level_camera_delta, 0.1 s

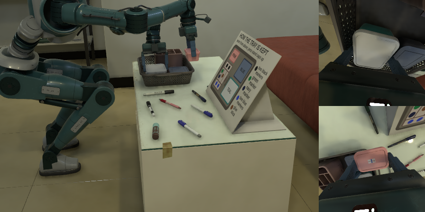R 130 422 1642, 10 99 1, 10 0 -99, 85. L -37 521 1724, 4 94 -34, 99 0 11, 95. Base. Camera 988, -1 38 92, 100 4 0

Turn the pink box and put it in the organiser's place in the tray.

R500500500500500500490 L500508500500500500490 B500500500
